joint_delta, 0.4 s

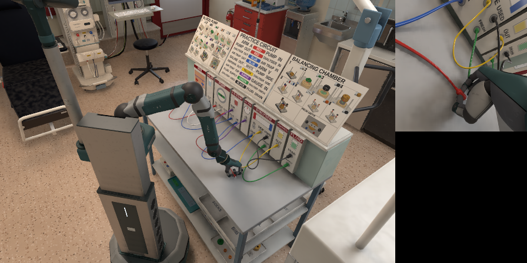R joints 82 61 108 -28 -25, 134 -541 847, -24 -14 -96, 47 -88 1, 1, tips 18 35 105, 19 58 107, 7 44 67. Torso joints 772. Base. Camera -848 -529 1978, 75 15 -64, 20 -98 0

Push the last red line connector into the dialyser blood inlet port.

R495513506450382499t500505497i501494497m500500497 B500500500
